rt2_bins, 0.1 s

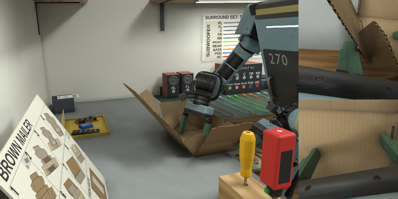R 408 -124 837, 33 11 -94, 32 -95 0, 110. L 321 76 859, 89 -15 -44, -17 -99 -1, 0. Base. Camera 819 807 1230, -25 -94 -24, -96 26 -3

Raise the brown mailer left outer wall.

0 128 128 128 128 128 128 0 129 124 132 127 124 120 254 128 128 128
